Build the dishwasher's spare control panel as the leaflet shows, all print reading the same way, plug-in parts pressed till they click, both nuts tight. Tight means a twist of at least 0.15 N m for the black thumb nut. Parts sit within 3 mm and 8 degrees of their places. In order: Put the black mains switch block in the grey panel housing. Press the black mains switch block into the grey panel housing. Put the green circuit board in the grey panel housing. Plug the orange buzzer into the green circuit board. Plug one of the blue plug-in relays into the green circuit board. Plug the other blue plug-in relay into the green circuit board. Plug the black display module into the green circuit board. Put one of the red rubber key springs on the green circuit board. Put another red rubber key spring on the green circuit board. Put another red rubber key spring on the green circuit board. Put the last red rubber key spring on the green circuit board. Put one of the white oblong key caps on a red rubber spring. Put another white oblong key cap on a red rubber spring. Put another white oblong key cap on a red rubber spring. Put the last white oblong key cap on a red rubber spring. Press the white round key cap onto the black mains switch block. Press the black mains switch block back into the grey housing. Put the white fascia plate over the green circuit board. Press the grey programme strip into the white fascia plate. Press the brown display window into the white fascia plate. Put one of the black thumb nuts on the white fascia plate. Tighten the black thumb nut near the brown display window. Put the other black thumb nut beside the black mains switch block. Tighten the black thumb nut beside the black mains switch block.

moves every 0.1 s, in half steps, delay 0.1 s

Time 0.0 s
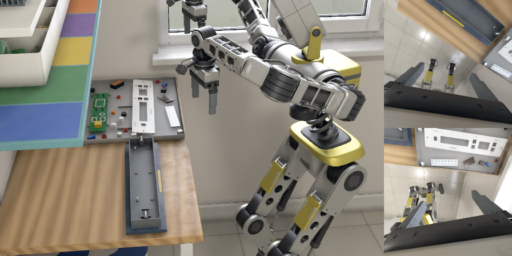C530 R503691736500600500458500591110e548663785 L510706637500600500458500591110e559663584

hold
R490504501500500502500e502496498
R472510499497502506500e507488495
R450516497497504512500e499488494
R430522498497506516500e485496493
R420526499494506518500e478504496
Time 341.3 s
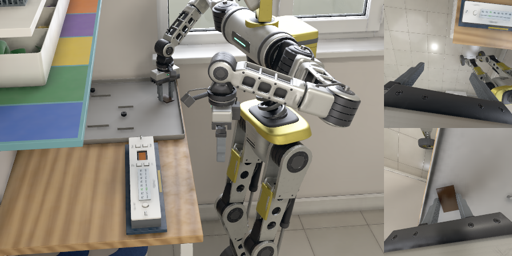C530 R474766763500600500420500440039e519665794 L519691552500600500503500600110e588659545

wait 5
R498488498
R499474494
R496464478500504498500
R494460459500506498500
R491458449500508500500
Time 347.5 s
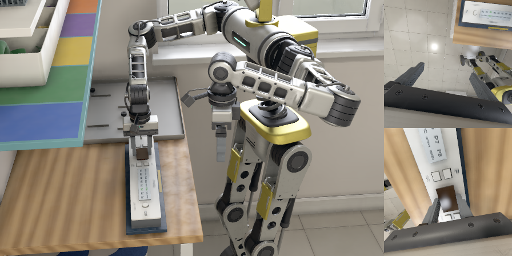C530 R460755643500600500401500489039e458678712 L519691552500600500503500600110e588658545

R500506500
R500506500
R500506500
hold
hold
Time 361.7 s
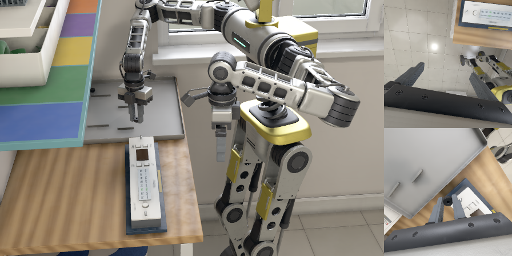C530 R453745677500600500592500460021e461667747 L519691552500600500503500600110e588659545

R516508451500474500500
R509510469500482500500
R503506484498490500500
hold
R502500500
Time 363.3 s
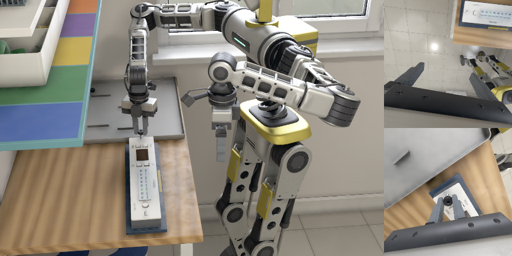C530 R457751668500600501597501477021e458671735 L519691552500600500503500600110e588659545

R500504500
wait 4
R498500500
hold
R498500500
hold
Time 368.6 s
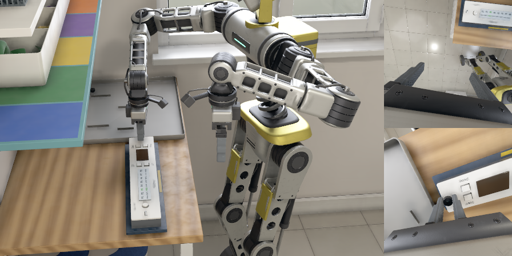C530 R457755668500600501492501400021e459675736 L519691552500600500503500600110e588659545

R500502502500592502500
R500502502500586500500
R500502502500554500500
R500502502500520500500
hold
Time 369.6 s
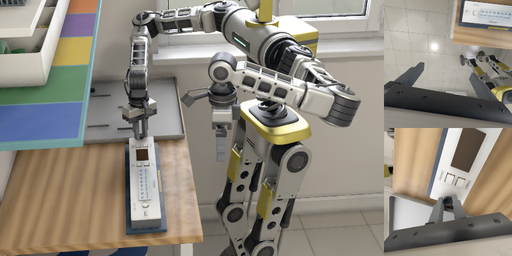C530 R457755668500600501419500442021e459678737 L520691552500600500503500600110e588659545

R500504500500598500500e502512502
R500504500500600502500
R500504500500600502500
R500504500500602500500
R500504500500602500500
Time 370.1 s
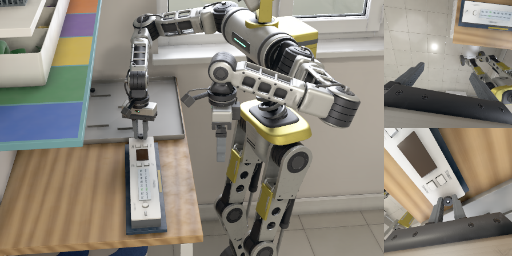C530 R456755668499600501404499529021e460681738 L519691552500600500503500600110e588659545

R500502500500600500500e504508502
R500504500500600500500e504506502
R500504500500602502500e504510502
R500504500500602502500e504514504
R500502500500600502500e504516504
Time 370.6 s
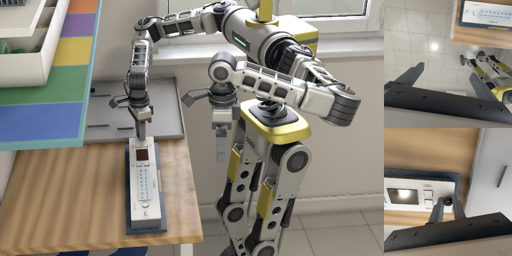C530 R456755669500600501478499598021e461685738 L520691552500600500503500600110e588659545

R500502500500600500500e504516502
R500502498498602500500e506514503
R500502498500602502500e506514503
R500502500500600502500e506514503
R500502498498600502500e506514503
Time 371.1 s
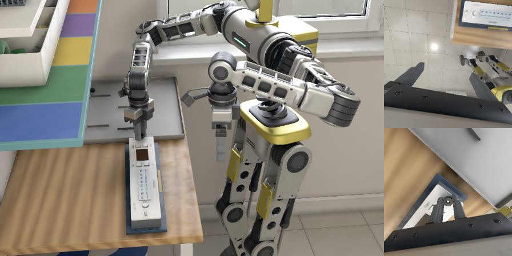C530 R457755669500600501559499581021e462688739 L519691552500600500503500600110e588659545

R500502498498594502500e506514503
R500502498500560500500
R500500498500522500500
hold
hold
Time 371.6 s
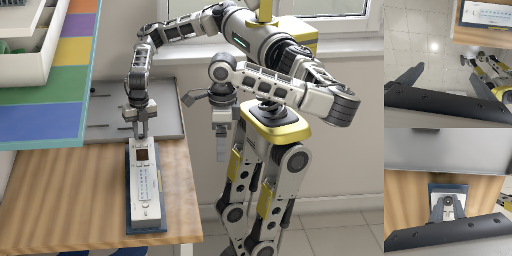C530 R457755669500600501593500538021e463690739 L519691552500600500503500600110e588659545

R500500498500498500515
R500500498500498500508
hold
R500500500498500500496
R500500500498498500500
R500500502500484500497
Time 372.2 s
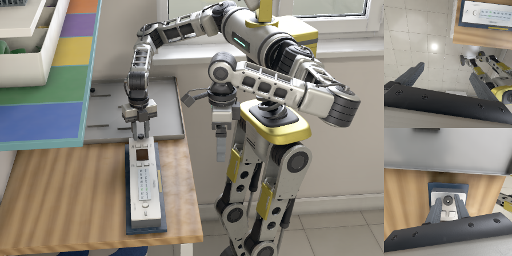C530 R457755668500600500592500539032e463690739 L519691552500600500503500600110e588659545

R500498500502466500500
R500498500500438500500
R500500500500412500500
R500500500500400500500e492482497
R500500500500396498500e492480497
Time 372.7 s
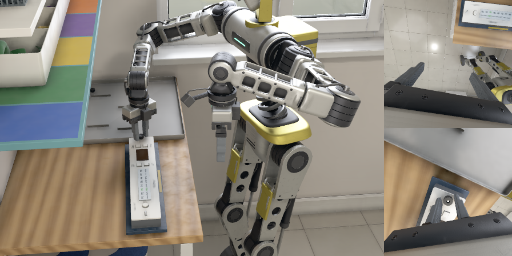C530 R457755669499600501567500575029e463689739 L519691552500600500503500600110e588659545

R498500502502396498500e494484497
R500500500500398498500e496486498
R500500498500398500500e496486498
R500500500500398500500e496488496
R500500498500398498500e494488495
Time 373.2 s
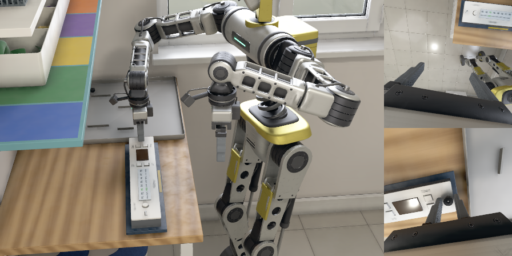C530 R457755668500600501467499594029e461684738 L519691552500600500503500600110e588659545

R500500500500398498500e494488495
R500500500500396500500e496488496
R500500500500396500500
R500500500500398500500
R500500498502398500500
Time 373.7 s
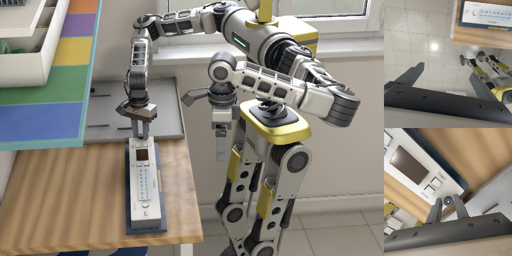C530 R456755668500600501406500535029e460681738 L519691552500600500503500600110e588659545

R500500498502398500500
R500500500500398498500e496484496
R500500500500398498500
R500500500500396500500
R500500500500396500500
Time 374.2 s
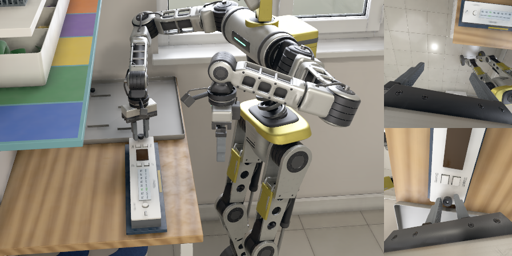C530 R457755668500600501417500444029e459678736 L519691552500600500503500600110e588658545

R498498502500398498500
R500500502500398498500e496486498
R500500502500398500500e496484496
R500500500500398500500
R500500500500398500500
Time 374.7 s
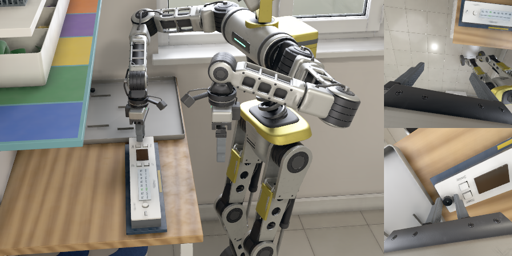C530 R457755668500600501509501400029e459675736 L519691552500600500503500600110e588659545

R500500500500396500500
R500500500500396500500
R502502500500398498500e497486494
R502502500502404498500
R500498500500440500500
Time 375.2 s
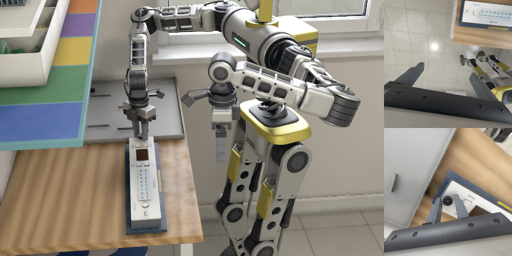C530 R457755668500600501587501450029e458672734 L519691552500600500503500600110e588659545

hold
R500500500500498500500
hold
hold
hold
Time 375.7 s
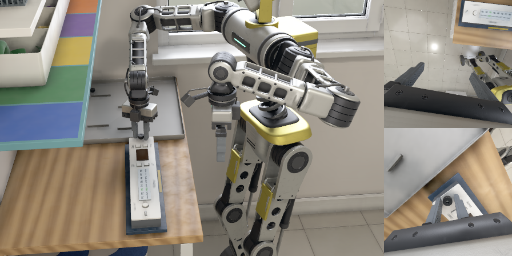C530 R457755668500600501594501467029e458672734 L519691552500600500503500600110e588659545

R500500502500500500496
hold
R500500500500500500496
hold
R502500498500500500496
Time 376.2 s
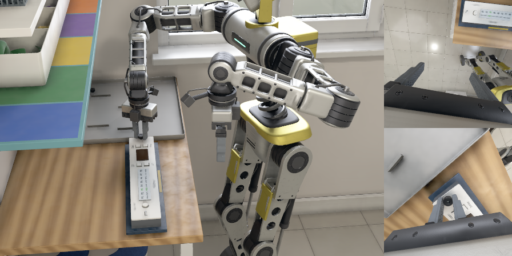C530 R457755669500600501594501466021e458672735 L519691552500600500503500600110e588659545

hold
R502500498500500500496
hold
R500500498500502500500
R500502498500514500500
R500502498498534500500
R500502498498564500500
R500502498500588500500
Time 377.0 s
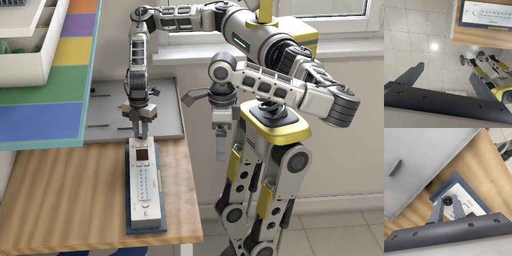C530 R457755668500600501586501450021e458673735 L519691552500600500503500600110e588659545

R500502498500598502505
R500502498500602502500e502506502
R500502498500602502500e502504502
R500502498500602502500e502508502
R500502498500602502500e502510504
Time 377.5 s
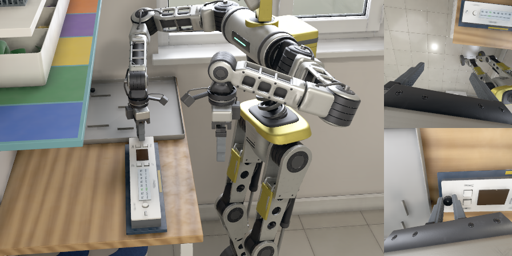C530 R457755668500600501521501402021e459675735 L519691552500600500503500600110e588658545

R500500498498602500500e502510504
R500500498498602500500
R500500498500602502500
R500502498500602502500
R500502496498602502500
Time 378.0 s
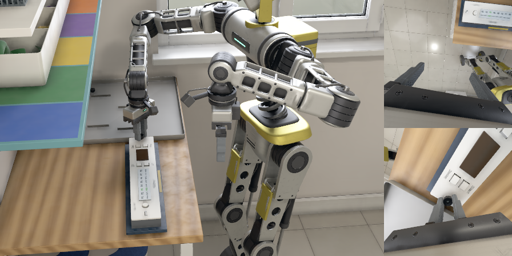C530 R457755668500600501432501426021e459678736 L519691552500600500503500600110e588659545

R500500496498602502500e502508502
R500500496498602502500e502506500
R500500496498602502500e502508500
R500500496498602502500
R500500496498602500500
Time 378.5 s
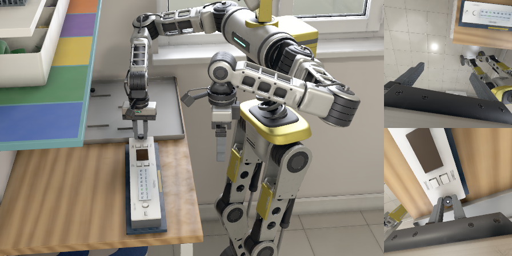C530 R457755669500600501402499522021e460681737 L519691552500600500503500600110e588659545

R498500496498602500500
R498500496498602502500
R498500496498602502500e504508500
R498500496500602502500e502508500
R498500498500602502500e504512502
